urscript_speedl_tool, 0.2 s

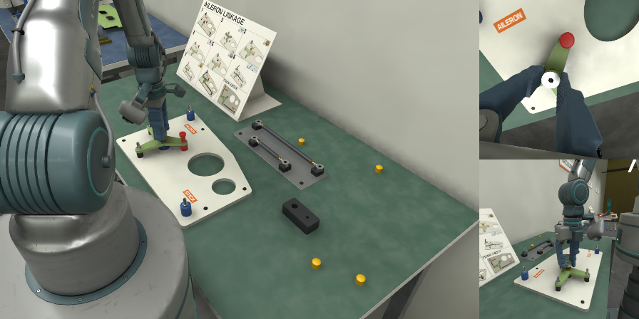R -229 626 871, 1 100 0, -6 0 -100, 28. Base. Camera 684, 0 64 77, 100 1 0

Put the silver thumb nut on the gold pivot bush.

speedl(in_tool([-0.030, -0.008, 0.001, 0.01, 0.03, 2.24]), a=5)
rq_move(255)
set_base([0.000, 0.000, 0.00])
